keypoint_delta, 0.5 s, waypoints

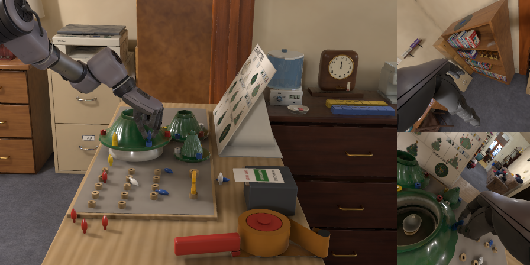R -121 479 1282, 1 100 1, 100 -1 0, 0, tips 15 36 124, 21 57 125, 5 45 63, -12 43 56, -28 40 51. L -759 -29 1961, 0 100 0, -50 0 -87, 96, tips 15 12 123, 26 -105 124, 5 -106 125, -16 -106 122, -40 -102 103. Base. Camera 1439, 1 34 94, 100 -3 0

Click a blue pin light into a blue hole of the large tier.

R500504500496499499505499499t503514495i499486494m500500501r500500500l500500500 L500500500 B500500500
